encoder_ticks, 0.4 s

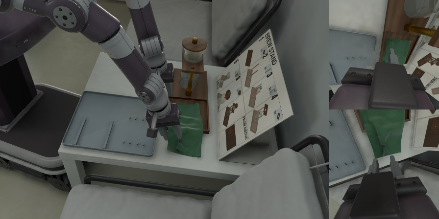R joints -10 67 19 60 17 14 -112, 617 -80 81, 34 13 -93, 90 24 36, 34. L joints -18 65 7 85 -43 19 164, 530 89 88, 21 16 -96, 94 24 25, 28. Torso joints 485. Base. Camera 743 -652 844, -18 65 -74, 94 34 6
1940,2811,2267,2725,2244,2207,775,34,1844,2787,2132,3011,1558,2264,3912,28,485,0,0,2048

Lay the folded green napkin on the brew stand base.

1940,2804,2258,2734,2219,2223,799,36,1853,2778,2117,3032,1624,2256,3839,33,485,0,0,2048
